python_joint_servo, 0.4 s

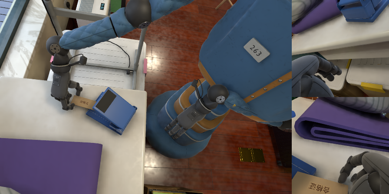R joints 47 25 2 26 60 -68 -56, 571 -391 15, -17 33 -93, 91 41 -3, 20, tips 18 21 108, 26 70 109, 6 45 66, -13 42 59. L joints -1 1 -58 102 -35 -79 58, 296 -41 -2, 0 0 -100, -100 0 0, 96, tips 17 13 122, 29 -106 123, 6 -107 125, -18 -107 121. Torso joints 406. Camera 623 -81 710, -38 -18 -91, -72 67 17
right.servo_j([0.819, 0.436, 0.036, 0.448, 1.052, -1.182, -0.981])
right.gripper.move(0.020)
right.move_thumb(0.018, 0.021, 0.108)
right.move_index(0.026, 0.070, 0.109)
right.move_middle(0.006, 0.045, 0.066)
right.move_ring(-0.013, 0.042, 0.059)
left.servo_j([-0.021, 0.013, -1.019, 1.780, -0.612, -1.375, 1.021])
left.gripper.move(0.096)
left.move_thumb(0.017, 0.013, 0.122)
left.move_index(0.029, -0.106, 0.123)
left.move_middle(0.006, -0.107, 0.125)
left.move_ring(-0.018, -0.107, 0.121)
torso.move(0.406)

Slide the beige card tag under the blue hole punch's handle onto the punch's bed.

right.servo_j([0.566, 0.408, 0.038, 0.900, 1.028, -1.240, -0.757])
right.gripper.move(0.005)
right.move_thumb(0.019, 0.024, 0.107)
right.move_index(0.025, 0.065, 0.107)
right.move_middle(0.006, 0.045, 0.065)
right.move_ring(-0.014, 0.042, 0.058)
